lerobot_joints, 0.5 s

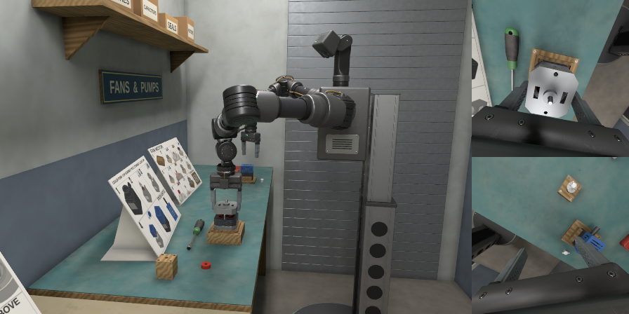R joints 115 50 -128 109 -68 8 94, 484 -391 986, 0 0 -100, 78 -62 1, 94. L joints 99 45 -118 117 -68 -4 74, 448 314 919, 0 0 -100, -100 -7 0, 80. Torso joints 776. Base. Camera 144 1563 1344, 21 -96 -19, -98 -21 0
{"right_j1.pos": 114.6, "right_j2.pos": 50.4, "right_j3.pos": -127.5, "right_j4.pos": 109.2, "right_j5.pos": -68.0, "right_j6.pos": 8.4, "right_j7.pos": 93.8, "right_grip.pos": 85, "left_j1.pos": 99.3, "left_j2.pos": 45.1, "left_j3.pos": -117.9, "left_j4.pos": 117.3, "left_j5.pos": -68.1, "left_j6.pos": -3.5, "left_j7.pos": 74.0, "left_grip.pos": 73, "t1.pos": 775.8, "forward.pos": 0.0, "left.pos": 0.0, "turn_left.pos": 0.0}

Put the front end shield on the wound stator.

{"right_j1.pos": 114.6, "right_j2.pos": 50.4, "right_j3.pos": -127.5, "right_j4.pos": 109.2, "right_j5.pos": -68.0, "right_j6.pos": 8.4, "right_j7.pos": 93.9, "right_grip.pos": 85, "left_j1.pos": 96.7, "left_j2.pos": 44.9, "left_j3.pos": -118.2, "left_j4.pos": 115.8, "left_j5.pos": -66.7, "left_j6.pos": -5.6, "left_j7.pos": 72.5, "left_grip.pos": 63, "t1.pos": 775.8, "forward.pos": -0.1, "left.pos": 0.0, "turn_left.pos": 0.0}
